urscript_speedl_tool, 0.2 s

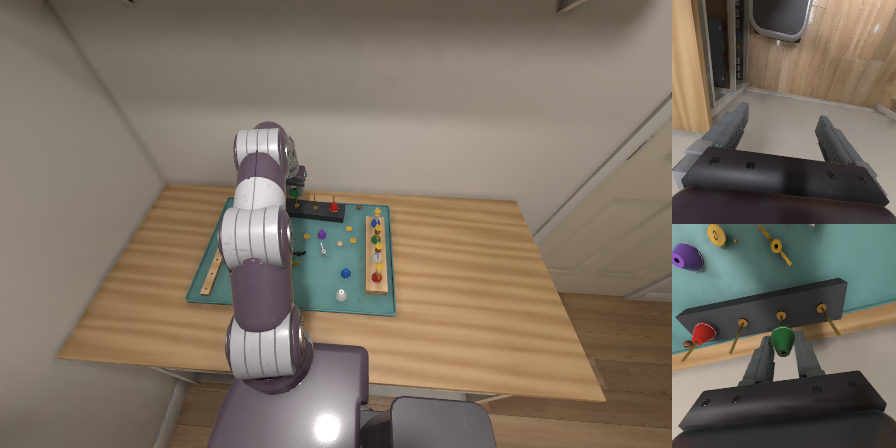R -141 680 672, 3 97 24, -99 0 15, 31. L -468 513 -132, 0 100 0, -7 0 -100, 94. Base. Head -86 52. Camera 1588, 0 79 61, 100 0 0

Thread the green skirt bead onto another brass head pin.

speedl(in_tool([0.001, -0.002, 0.024, 0.00, 0.00, 0.00]), a=5) # right
rq_move(179) # right
speedl(in_tool([0.000, 0.000, 0.000, 0.00, 0.00, 0.00]), a=5) # left
rq_move(0) # left
set_base([0.000, 0.000, 0.00])
set_head([0.00, 0.00])
